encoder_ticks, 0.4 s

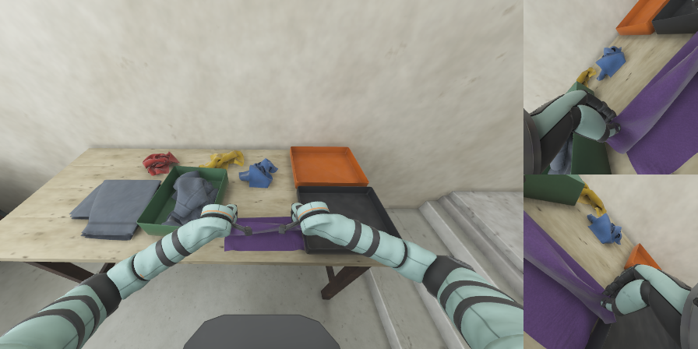R joints 38 39 -52 116 49 -103 99, 442 -118 873, -1 0 -100, 100 1 -1, 0, tips 13 34 103, 18 45 105, 3 43 105. L joints 31 29 -45 115 43 -109 93, 438 99 872, 0 0 -100, -100 0 0, 0, tips 13 -35 103, 18 -44 105, 4 -43 105. Torso joints 293. Base. Head 0 40. Camera 115 0 1428, 71 0 -70, 0 -100 0
2475,2487,1456,3369,2600,880,3172,0,13,34,103,18,45,105,3,43,105,2400,2378,1539,3359,2542,812,3108,0,13,-35,103,18,-44,105,4,-43,105,293,0,0,2048,2048,2504

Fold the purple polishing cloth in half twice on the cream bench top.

2544,2482,1492,3317,2672,874,3138,0,14,44,100,17,36,101,3,40,103,2468,2365,1586,3307,2606,796,3076,0,14,-44,99,17,-38,102,3,-41,103,293,0,0,2048,2048,2504
